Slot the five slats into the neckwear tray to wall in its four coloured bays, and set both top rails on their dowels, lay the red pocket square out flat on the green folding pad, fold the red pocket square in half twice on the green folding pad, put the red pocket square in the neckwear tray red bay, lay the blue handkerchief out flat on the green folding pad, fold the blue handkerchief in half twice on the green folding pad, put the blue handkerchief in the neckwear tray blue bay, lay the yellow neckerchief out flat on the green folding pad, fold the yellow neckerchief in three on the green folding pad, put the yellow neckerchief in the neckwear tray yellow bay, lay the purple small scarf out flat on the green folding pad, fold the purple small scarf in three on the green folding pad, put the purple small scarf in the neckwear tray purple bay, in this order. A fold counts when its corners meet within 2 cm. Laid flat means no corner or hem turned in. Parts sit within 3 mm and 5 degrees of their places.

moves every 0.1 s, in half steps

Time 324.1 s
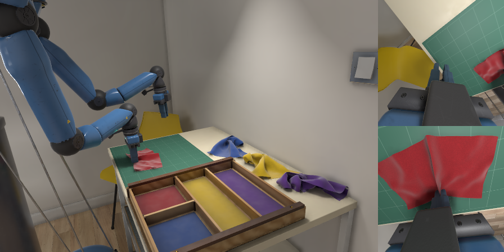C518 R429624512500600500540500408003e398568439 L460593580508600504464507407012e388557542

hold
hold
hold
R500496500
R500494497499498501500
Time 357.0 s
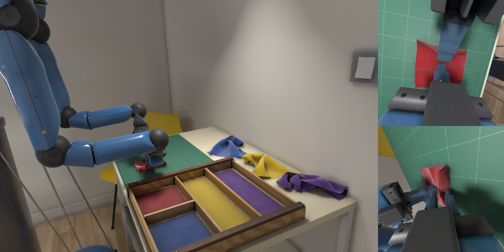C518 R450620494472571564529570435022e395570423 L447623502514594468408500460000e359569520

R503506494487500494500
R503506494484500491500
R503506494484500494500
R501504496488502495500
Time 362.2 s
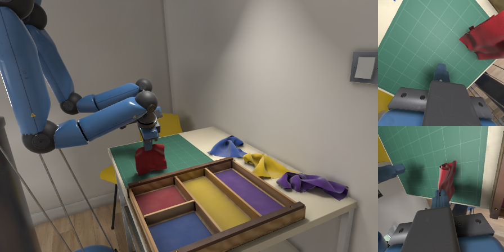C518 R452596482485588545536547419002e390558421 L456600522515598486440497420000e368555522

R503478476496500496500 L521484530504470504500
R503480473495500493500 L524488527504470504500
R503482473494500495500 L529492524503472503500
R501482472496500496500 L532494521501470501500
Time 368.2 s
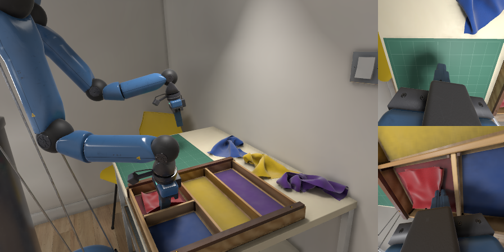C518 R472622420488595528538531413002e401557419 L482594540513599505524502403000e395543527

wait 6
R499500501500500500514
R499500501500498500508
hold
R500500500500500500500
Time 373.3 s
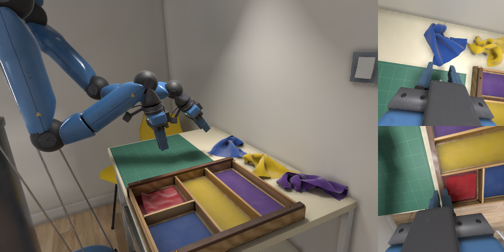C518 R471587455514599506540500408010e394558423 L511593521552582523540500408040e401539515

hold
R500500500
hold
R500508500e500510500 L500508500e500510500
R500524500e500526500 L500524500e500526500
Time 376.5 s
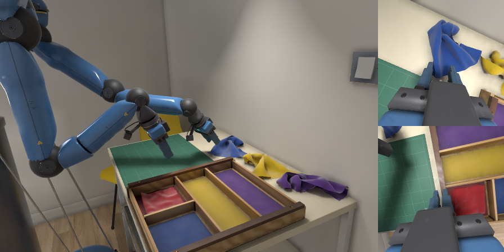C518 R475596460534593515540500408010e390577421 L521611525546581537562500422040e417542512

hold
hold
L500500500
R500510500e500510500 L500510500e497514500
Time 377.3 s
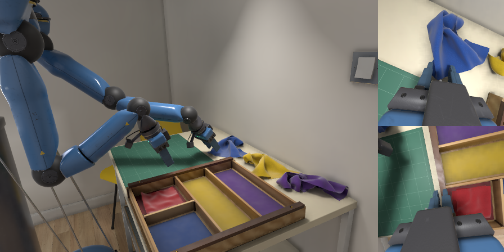C518 R475605460534593515540500408010e390585421 L521620525546581537563500422040e417550512

R500518500 L500518500
hold
hold
hold
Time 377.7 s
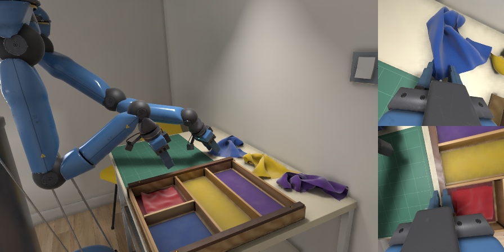C518 R475606460534593515540500408010e390587421 L521621525546581537563500422040e417552512

hold
hold
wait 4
L500500500
L503506500
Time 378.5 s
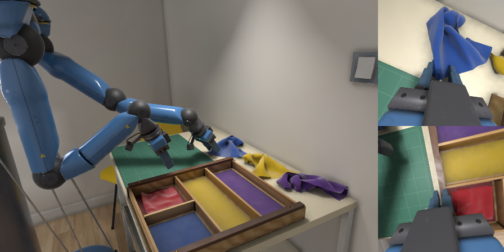C518 R475606460534593515540500408010e390587421 L521621525546581537563500422040e417552512

L504512498499500499500
L501510499
L500504500
hold
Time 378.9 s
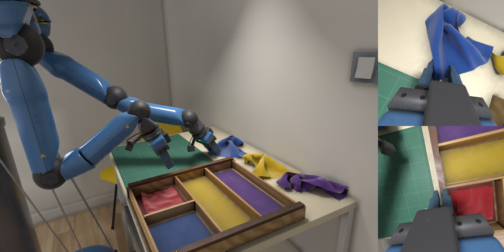C518 R475606460534593515540500408010e390587421 L521623525546581537563500422040e419550512

hold
hold
L500502500
L500504500
L500504500
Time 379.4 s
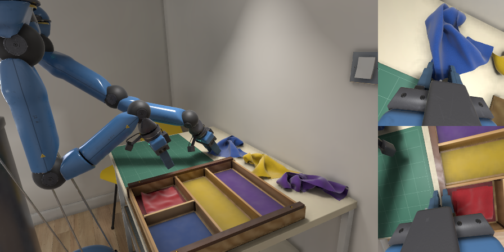C518 R475606460534593515540500408010e390587421 L521623525546581537563500422040e419549512

L499506499
hold
hold
hold
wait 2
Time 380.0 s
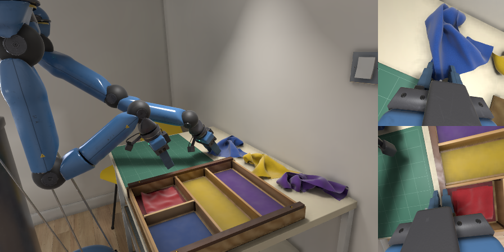C518 R475606460534593515540500408010e390587421 L521623525546580537563500422040e420549512

L500508500499500501494
hold
L499506501
hold
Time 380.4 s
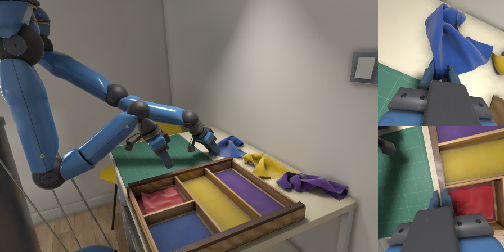C518 R475606460534593515540500408010e390587421 L522623525546581537563500422035e420548512

hold
L497506500
L497506500500500500495
hold
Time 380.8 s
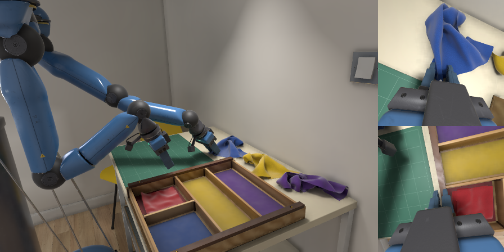C518 R475606460534593515540500408010e390587421 L522623525546580537563500422030e420548512

hold
L497508500
L497508500499500501495
hold
L499506501
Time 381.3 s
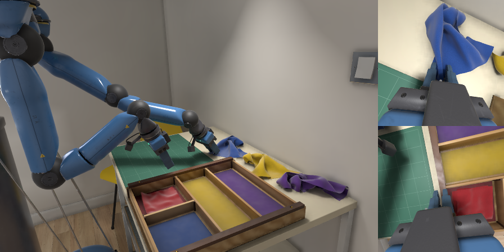C518 R475606460534593515540500408010e390587421 L522623525546581537563500422025e420548512

hold
L497508500500500500494
hold
L497506500
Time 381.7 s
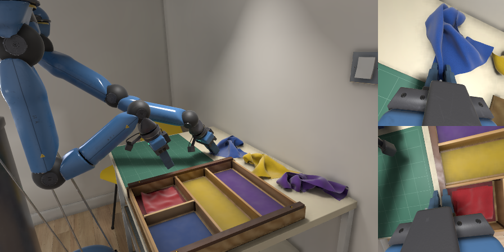C518 R475606460534593515540500408010e390587421 L522623525547580537563500422020e420548512

hold
L497506500499500501495
L497508500
hold
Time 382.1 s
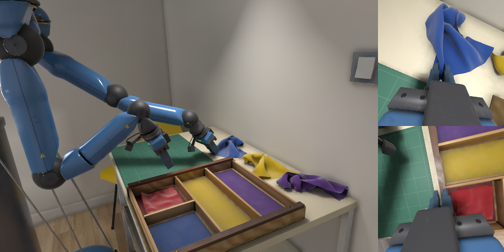C518 R475606460534593515540500408010e390587421 L522623525546581537562500422015e420548512

hold
L499506501500500500495
hold
hold
hold
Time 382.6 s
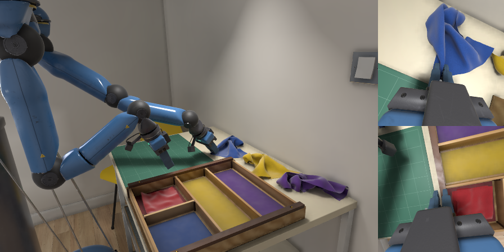C518 R475606460534593515540500408010e390587421 L522623525547580537562499422010e420548512

L497508500499500501497
hold
L496506502
hold
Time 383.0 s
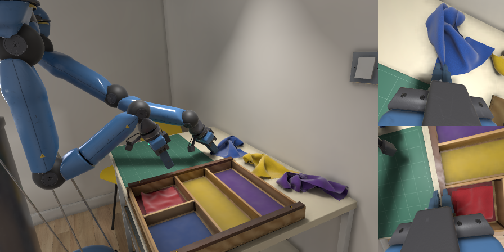C518 R475606460534593515540500408010e390587421 L522623525547581536562499422005e420549512

L497508500501500501495
hold
hold
L497506503
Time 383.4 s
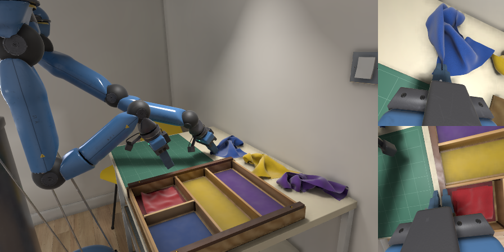C518 R475606460534593515540500408010e390587421 L522623525547580537562500422002e420548512

hold
L496508502
hold
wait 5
L493494502
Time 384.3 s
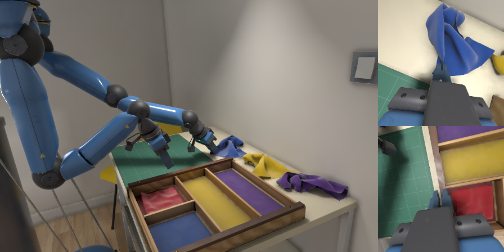C518 R475606460534593515540500408010e390587421 L522623525547580537562500422002e420548512

L483486504499498501500
L473478506499498501500
L463476505
L455480505499498501500
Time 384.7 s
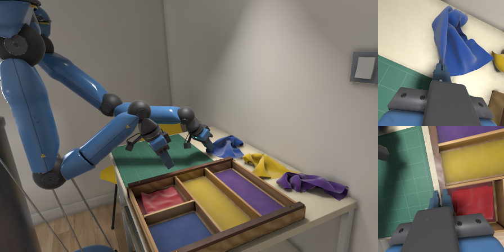C518 R475606460534593515540500408010e390587421 L516619526545581537563500422002e411559513

L448486507
L445492507497496500500
L444496508497496500500
L442498510497496500500
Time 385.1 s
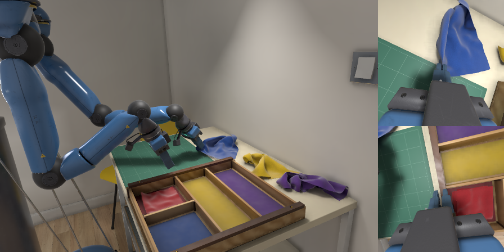C518 R475606460534593515540500408010e390587421 L506617527545582536564498423002e399570514

L442500510497496500500
L442498510499496501500
L444496508499496501500
L444496508497496500500
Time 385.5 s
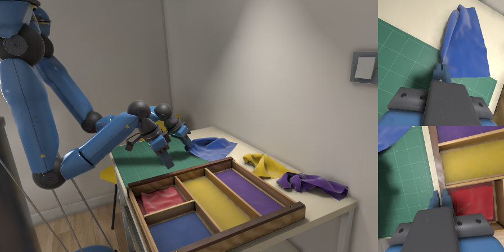C518 R475606460534593515540500408010e390587421 L492616529543583535566497425002e387577516

L442498510496498502500
L441498508496498502500
L442498507499496501500
L441500506499496501500
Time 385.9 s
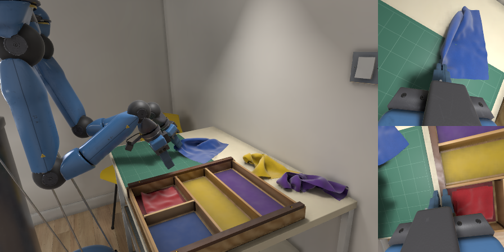C518 R475606460534593515540500408010e390587421 L480616531542584534568495426002e376582517

L442500504
L442502504497498503500
L442502504
L442502504497498503500
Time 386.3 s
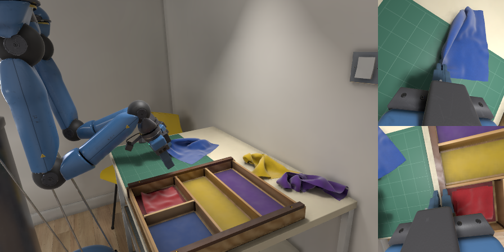C518 R475606460534593515540500408010e390587421 L466616532541585533569495428002e364585518

L442502504
L442502504497500503500
L441504506497498503500
L442504504497498503500
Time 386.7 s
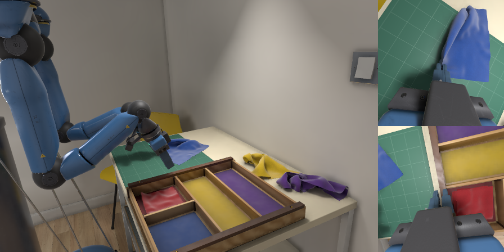C518 R475606460534593515540500408010e390587421 L453617533539587532570495428002e353586519

L442504504
L442504504497498503500
L442502504
L448502504499498501500
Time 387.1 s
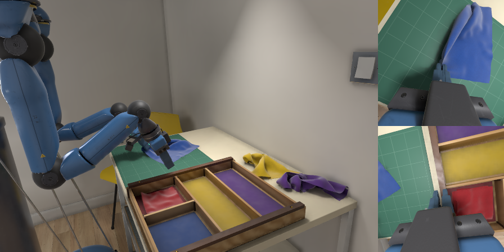C518 R475606460534593515540500408010e390587421 L441617534537588530570495429002e341586520

L458502502499500501500
L469502501499500501500
L477502501
L487500499499498501500
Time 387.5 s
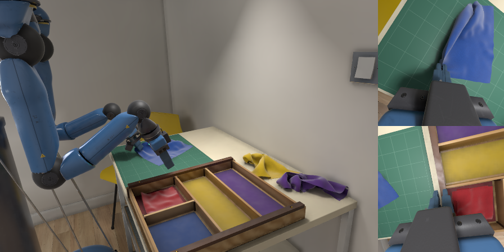C518 R475606460534593515540500408010e390587421 L432618535536588530571495429002e333586520

hold
L500500500
hold
hold
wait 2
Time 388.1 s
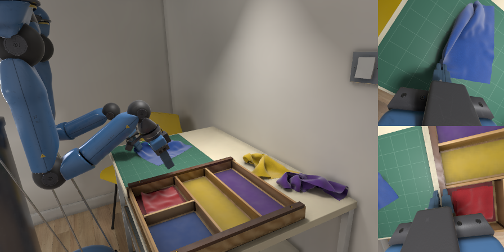C518 R475606460534593515540500408010e390587421 L432618535536589530571495430002e333586520

R499500504497494500500
R496500513496486502500
R494500522493478502500
R493500526492474500500
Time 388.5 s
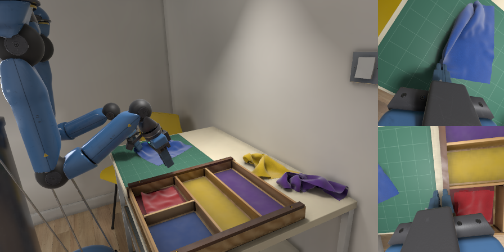C518 R474606463531594515551497414010e391587422 L432618534536589530571495430002e333586520

R493500529490470502500
R493500531489468503526
R492502533489468503500
R492500533490466502500
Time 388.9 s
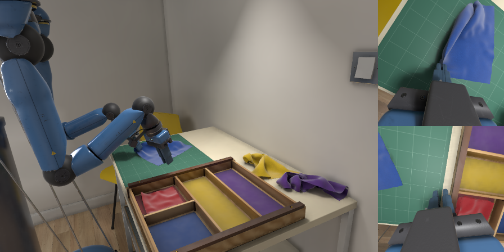C518 R472606470526595514570491429020e395586424 L432618535536589530571495430002e333586520

R492500530490466502500
R492500530489468503500
R492500530489468503500
R493502531490466502500
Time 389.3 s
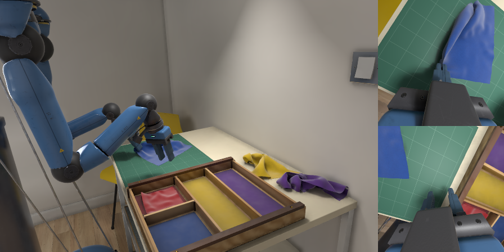C518 R471607476522597512584488448036e400586428 L432618534536589530571495430002e333586520

R493502531489466503500
R492500530487468502500
R492500530490468502500
R492502530492466503500
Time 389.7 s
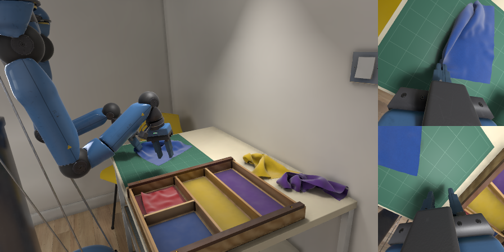C518 R469607484517598509596486475036e404585432 L432618535536589530571495430002e333586520

R490504529492466503500
R490506529493466502500
R491508527494466503500
R490508529496466504500
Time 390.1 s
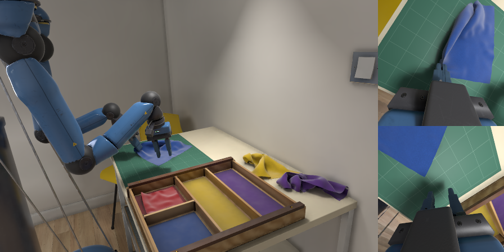C518 R467609490512599507599488502036e406584436 L432618535536589530571495430002e333586520

R490506529497466503500
R489508527496466504500
R490508526494466503500
R491508527496466502500
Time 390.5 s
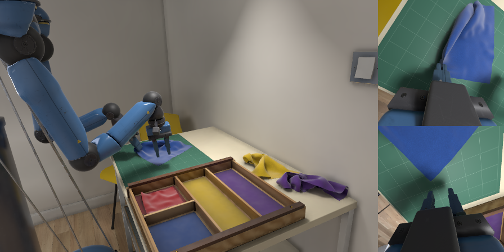C518 R465611496508600506595491528036e408583440 L432618535536589530571495430002e333586520

R491508527496466504500
R491508527496466504500
R491508527496466504500
R489508527494466503500
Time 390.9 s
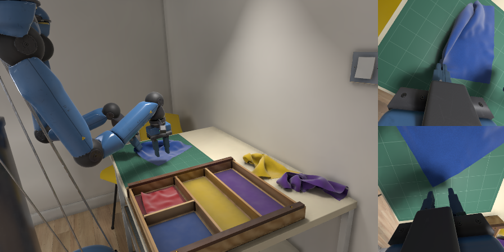C518 R463612502504600504587495550036e410581444 L432618535536589530571495430002e333586520

R490506526496466502500
R490508526497466503500
R491514524496470504500
R494520522497474503500
